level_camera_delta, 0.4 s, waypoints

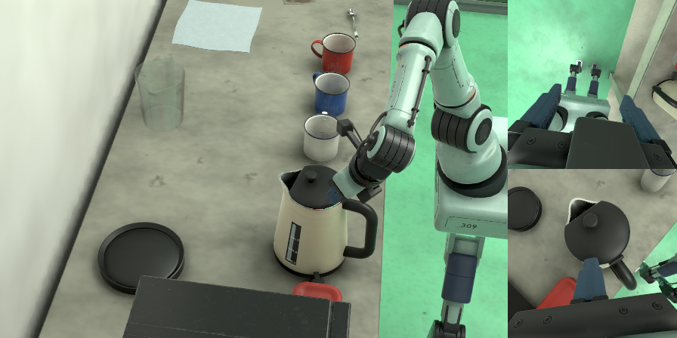R 180 1173 1106, -31 88 35, 75 1 66, 0. L 565 1038 986, 0 100 0, -99 0 14, 94. Camera 1407, 1 71 71, 100 -2 0

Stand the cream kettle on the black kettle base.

R554547485500500500501 L500500500
